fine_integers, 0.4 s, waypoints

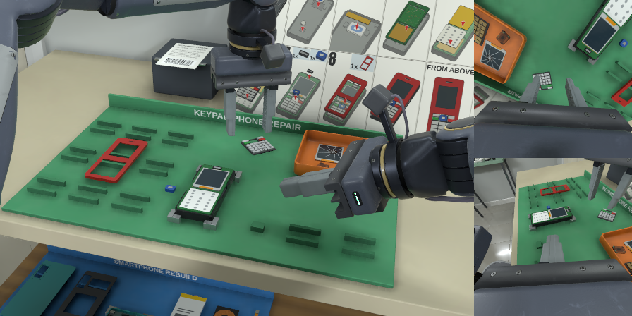R 494 107 60, -21 86 -46, 97 24 0, 0. L 589 254 60, 0 -1 -100, -78 62 0, 46. Camera -16 -212 468, 66 53 -52, 64 -77 2
49363,10727,6000,-13258,-16886,-8092,0,58903,25356,5994,13625,-28264,57,4628

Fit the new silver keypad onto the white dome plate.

49342,10720,6016,-13251,-16885,-8091,86,61656,25874,4221,16427,-26794,-22,4628
